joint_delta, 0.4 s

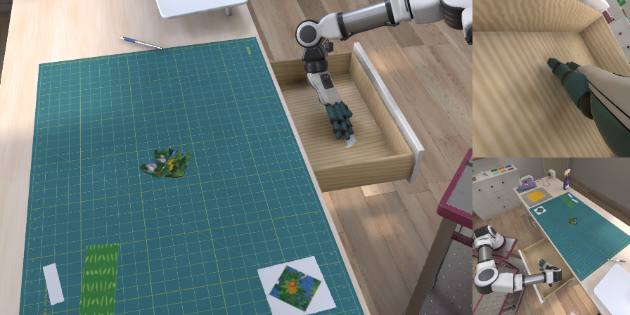R joints -41 -77 -116 82 -40 85 -146, 167 -651 772, 20 -14 -97, 34 94 -7, 34, tips 57 103 74, 26 146 94, 3 158 96, -18 145 98. Camera 1279 -161 1832, -58 -40 -71, -56 83 -2

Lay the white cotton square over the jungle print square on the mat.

R466474483347484562416482t498501500i502493508m505487514r500500500
